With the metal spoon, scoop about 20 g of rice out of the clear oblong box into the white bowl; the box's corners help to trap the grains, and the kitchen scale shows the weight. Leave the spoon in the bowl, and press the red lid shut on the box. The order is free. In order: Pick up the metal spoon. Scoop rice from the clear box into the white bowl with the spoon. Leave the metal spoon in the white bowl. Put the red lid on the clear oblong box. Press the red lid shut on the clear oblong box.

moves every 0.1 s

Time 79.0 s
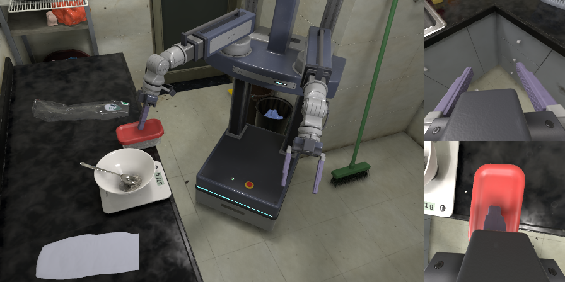C544 R443705478473590467463522590000e477649517 L572685396479557421403499525080e591649470

R500504500504500497500
R500499500500500500500
hold
hold
R499499500500500500500
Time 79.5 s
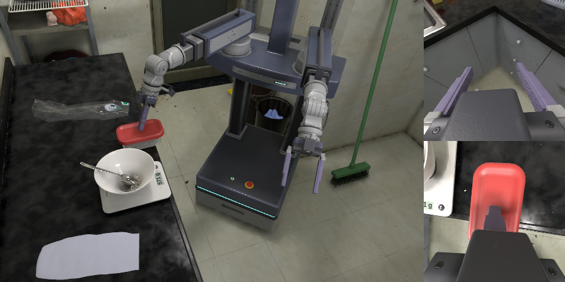C544 R443706478474591468463521591000e476649517 L572685396479557421403499525080e591649470

hold
hold
hold
R499495500497500503500
R499490499493500507500
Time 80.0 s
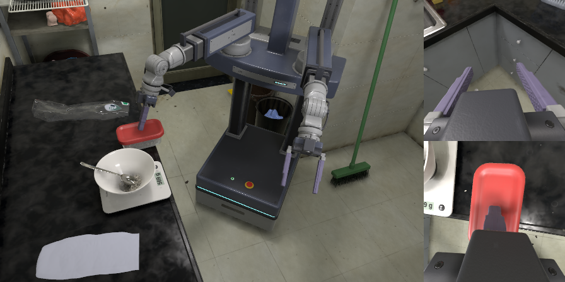C544 R443705478473590467463522590000e477649517 L572685396479557421403499525080e591649470

R497484496490500510500
R493479493488500512540
R488475488486500513540
R485472483485500513540
R484470481485500513540
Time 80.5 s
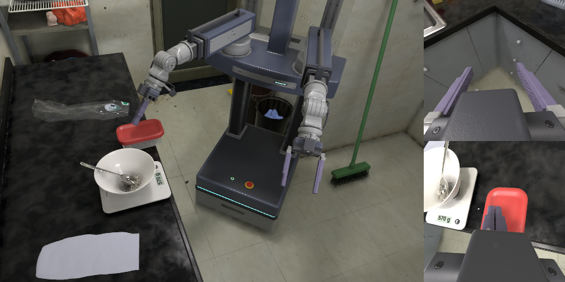C544 R438695472455573448457534584005e483649524 L572685396479557421403499525080e591649470

R484469482486500512540
R487472485488500511540
R490478489491500508540
R495487494495500504540
R498495498498500502539
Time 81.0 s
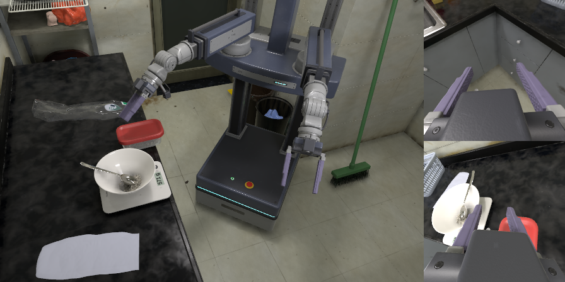C544 R433683465445554436452542577050e483649524 L572685396479557421403499525080e591649470

hold
R500499500
hold
hold
hold
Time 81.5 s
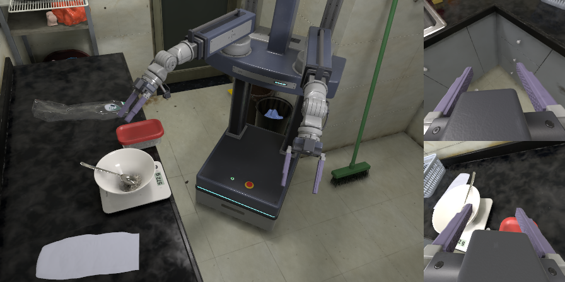C544 R432683465445554436451542577080e483649524 L572685396479557421403499525080e591649470

hold
hold
hold
hold
hold
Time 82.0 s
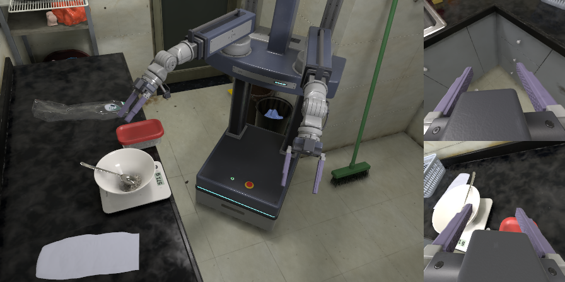C544 R432683465445554436451541577080e483649524 L572685396479557421403499525080e591649470

hold
hold
hold
hold
hold
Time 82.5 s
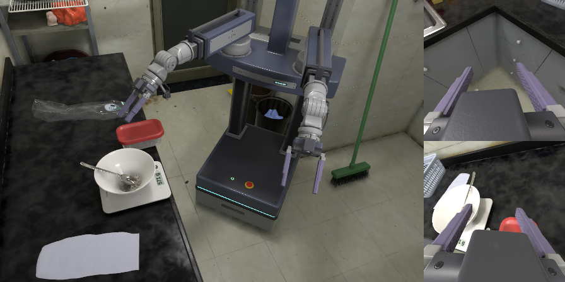C544 R432683465445554436451541577080e483649524 L572685396479557421403499525080e591649470

hold
hold
hold
hold
hold
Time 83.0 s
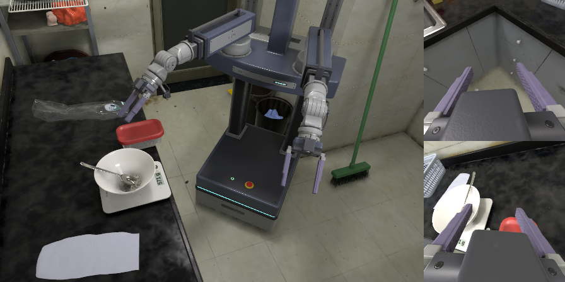C544 R432683465445554436451541577080e483649524 L572685396479557421403499525080e591649470

done
